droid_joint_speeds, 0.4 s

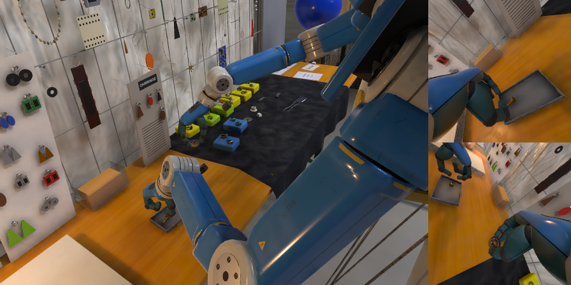R joints 37 53 -52 89 60 -42 5, 604 -210 100, -1 -1 -100, 83 56 -1, 25, tips 15 27 124, 21 67 125, 4 66 125. L joints 26 23 -45 87 9 -61 45, 579 68 34, 1 0 -100, -99 14 0, 7, tips 18 -31 106, 18 -63 108, 7 -43 74. Torso joints 713. Base. Camera 164 568 659, 36 -76 -54, -92 -38 -7

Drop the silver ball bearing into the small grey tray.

[0.04, -0.35, -0.08, 0.20, -0.60, -0.27, 0.59, 0.89, -0.002, 0.000, 0.000, 0.001, 0.003, 0.002, 0.000, -0.003, -0.003, -0.10, 0.41, 0.21, 0.37, 0.33, -0.06, -0.20, 0.92, 0.000, 0.000, 0.000, 0.000, 0.000, 0.000, 0.000, 0.000, 0.000, 0.002, 0.000, 0.000, 0.000]
